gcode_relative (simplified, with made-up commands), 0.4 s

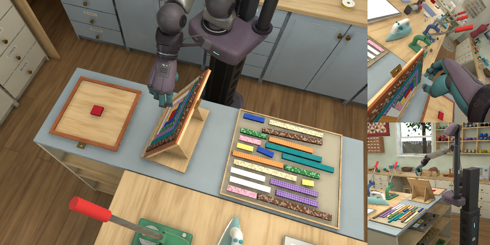R 525 187 1185, 0 1 -100, 86 51 0, 19, tips 15 30 124, 24 64 126, 6 64 126, -10 40 66, -21 39 60. Base. Camera 819 525 1894, -33 -31 -89, -70 72 1

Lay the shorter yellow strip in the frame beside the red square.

G91 G1 X-42.3 Y95.7 Z15.5 A-0.2 B-0.1 C1.2 S18.6
